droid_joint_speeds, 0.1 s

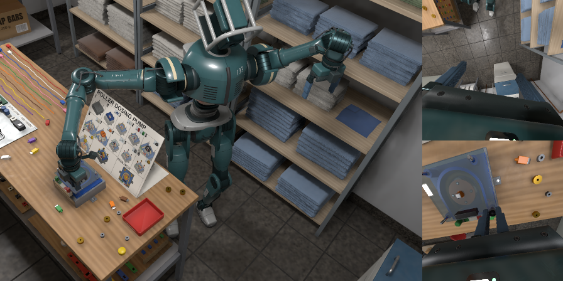R joints 93 110 -107 90 -91 76 -135, 226 -644 979, 0 0 -100, 90 43 0, 15. L joints 141 41 -102 85 128 -115 48, 397 232 1390, 0 0 -100, 0 100 0, 110. Torso joints 495. Base. Camera 1167 -654 2206, -59 36 -72, 40 91 12

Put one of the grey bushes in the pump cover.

[0.01, -0.01, -0.04, -0.01, 0.00, -0.03, 0.00, 0.93, 0.01, -0.02, 0.01, -0.05, 0.01, -0.03, -0.02, 0.00, -0.015, 0.000, 0.000, 0.00]
